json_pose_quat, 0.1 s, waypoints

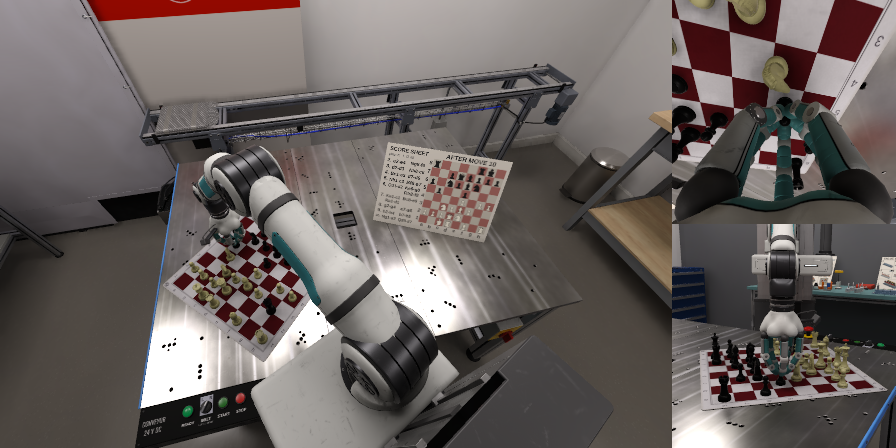R 708 88 46, 0 -1 -100, 94 -35 0, 9, tips 0 -10 148, 11 -3 147, 8 11 148, -8 11 147, -11 -3 148. Base. Camera 5 143 902, 50 -36 -79, -58 -81 0
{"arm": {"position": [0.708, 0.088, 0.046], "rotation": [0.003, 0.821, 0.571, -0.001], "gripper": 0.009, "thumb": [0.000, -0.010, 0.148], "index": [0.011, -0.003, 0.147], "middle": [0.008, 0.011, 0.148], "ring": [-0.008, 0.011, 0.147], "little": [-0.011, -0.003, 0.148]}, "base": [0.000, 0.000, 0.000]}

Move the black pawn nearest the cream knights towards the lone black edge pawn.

{"arm": {"position": [0.708, 0.088, 0.043], "gripper": 0.011, "thumb": [0.000, -0.011, 0.147], "index": [0.013, -0.003, 0.147], "middle": [0.008, 0.012, 0.147], "ring": [-0.008, 0.012, 0.147], "little": [-0.012, -0.004, 0.147]}}
